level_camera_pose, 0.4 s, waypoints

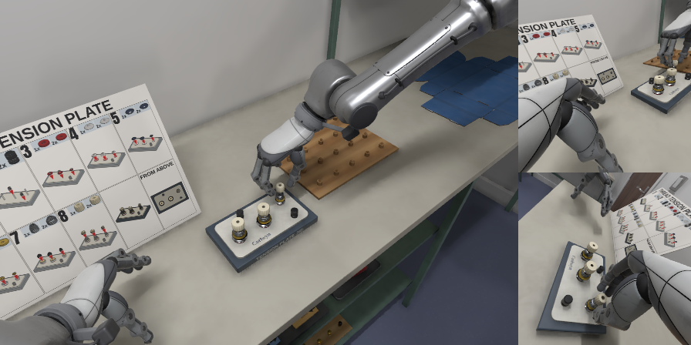R 25 522 523, 0 100 1, -96 0 -28, 28, tips 15 28 134, 26 73 136, 7 73 135, -11 43 71. L -206 523 277, 38 89 26, 31 15 -94, 104, tips 9 10 133, 25 -112 135, 6 -113 135, -11 -113 131. Base. Camera 601, -3 68 73, 100 4 0
R506631381500600501404500472028t500500500i500500500m500500500r500500500 L448631319538589526531515406104t500500500i500500500m500500500r500500500 B500500500

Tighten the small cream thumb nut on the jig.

R506631380500600500433500425029r500500499 L449631319
